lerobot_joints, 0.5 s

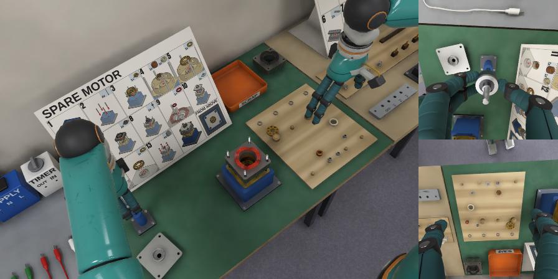R joints 121 89 -63 115 113 -103 -18, 433 -266 174, 1 0 -100, 24 97 0, 126, tips 0 -75 145, 12 74 147, -12 74 147. L joints 126 50 -77 51 -82 101 15, 661 207 130, -1 0 -100, 97 -25 -1, 26, tips 0 22 145, 12 -22 146, -12 -21 146. Torso joints 357. Base. Camera 277 262 778, 44 -36 -82, -75 -65 -11
{"right_j1.pos": 120.9, "right_j2.pos": 89.2, "right_j3.pos": -62.8, "right_j4.pos": 115.4, "right_j5.pos": 113.5, "right_j6.pos": -103.5, "right_j7.pos": -17.8, "right_grip.pos": 100, "right_thumb_x.pos": 0.0, "right_thumb_y.pos": -75.3, "right_thumb_z.pos": 145.1, "right_index_x.pos": 11.5, "right_index_y.pos": 73.8, "right_index_z.pos": 146.8, "right_middle_x.pos": -11.5, "right_middle_y.pos": 73.9, "right_middle_z.pos": 146.7, "left_j1.pos": 125.5, "left_j2.pos": 50.0, "left_j3.pos": -76.9, "left_j4.pos": 51.3, "left_j5.pos": -82.0, "left_j6.pos": 100.8, "left_j7.pos": 15.3, "left_grip.pos": 21, "left_thumb_x.pos": 0.0, "left_thumb_y.pos": 21.9, "left_thumb_z.pos": 144.7, "left_index_x.pos": 11.5, "left_index_y.pos": -21.7, "left_index_z.pos": 146.3, "left_middle_x.pos": -11.5, "left_middle_y.pos": -21.4, "left_middle_z.pos": 146.1, "t1.pos": 357.3, "forward.pos": 0.0, "left.pos": 0.0, "turn_left.pos": 0.0}

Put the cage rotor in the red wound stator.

{"right_j1.pos": 120.9, "right_j2.pos": 89.2, "right_j3.pos": -62.8, "right_j4.pos": 115.4, "right_j5.pos": 113.5, "right_j6.pos": -103.5, "right_j7.pos": -17.8, "right_grip.pos": 100, "right_thumb_x.pos": 0.0, "right_thumb_y.pos": -74.6, "right_thumb_z.pos": 146.0, "right_index_x.pos": 11.5, "right_index_y.pos": 73.7, "right_index_z.pos": 146.9, "right_middle_x.pos": -11.5, "right_middle_y.pos": 73.8, "right_middle_z.pos": 146.8, "left_j1.pos": 130.3, "left_j2.pos": 47.6, "left_j3.pos": -76.6, "left_j4.pos": 44.3, "left_j5.pos": -82.1, "left_j6.pos": 105.7, "left_j7.pos": 12.0, "left_grip.pos": 9, "left_thumb_x.pos": 0.0, "left_thumb_y.pos": -3.5, "left_thumb_z.pos": 133.1, "left_index_x.pos": 11.5, "left_index_y.pos": -2.4, "left_index_z.pos": 138.9, "left_middle_x.pos": -11.5, "left_middle_y.pos": -2.3, "left_middle_z.pos": 138.8, "t1.pos": 357.3, "forward.pos": 0.0, "left.pos": 0.0, "turn_left.pos": 0.0}
